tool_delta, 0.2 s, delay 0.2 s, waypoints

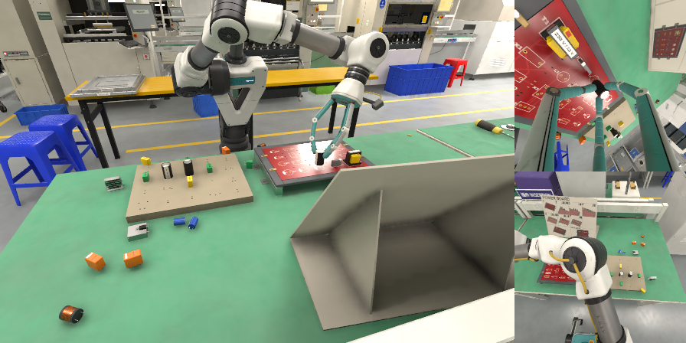R 182 334 647, -39 85 -37, -63 -53 -56, 22, tips 0 -16 200, 16 7 203, -17 7 203. Base. Camera 398, 0 53 85, 100 0 0

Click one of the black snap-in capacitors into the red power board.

R502497504496499499485t500500500i488498497m512498497 B500500500
